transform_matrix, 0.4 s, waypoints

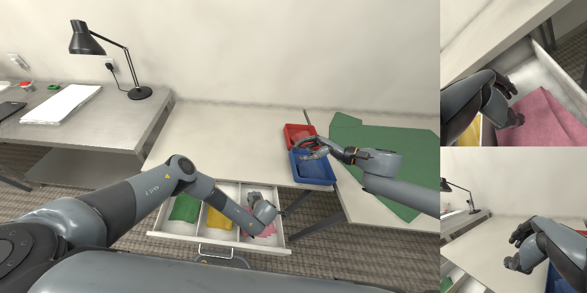R 516 -266 1021, -3 77 -64, 98 15 14, 30, tips 17 24 123, 26 70 124, 6 70 124, -13 40 67. L 393 -143 714, -11 -2 -99, -98 -15 11, 43, tips 17 -17 123, 26 -77 125, 6 -77 125, -13 -40 67. Base. Head 6 50. Camera 127 7 1484, 64 7 -77, 10 -99 0
right matrix: -0.205 0.978 -0.027 0.516 0.620 0.151 0.770 -0.266 0.757 0.141 -0.638 1.021; gripper: 0.030; thumb: 0.017 0.024 0.123; index: 0.026 0.070 0.124; middle: 0.006 0.070 0.124; ring: -0.013 0.040 0.067
left matrix: 0.147 -0.983 -0.110 0.393 -0.989 -0.146 -0.017 -0.143 0.000 0.111 -0.994 0.714; gripper: 0.043; thumb: 0.017 -0.017 0.123; index: 0.026 -0.077 0.125; middle: 0.006 -0.077 0.125; ring: -0.013 -0.040 0.067
base: 0.000 0.000 0.000
head: 0.104 0.874

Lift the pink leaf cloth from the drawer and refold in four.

right matrix: -0.205 0.978 -0.027 0.516 0.620 0.151 0.770 -0.266 0.757 0.142 -0.638 1.022; thumb: 0.017 0.023 0.123
left matrix: 0.146 -0.983 -0.109 0.390 -0.989 -0.145 -0.017 -0.143 0.001 0.111 -0.994 0.693; index: 0.026 -0.076 0.125
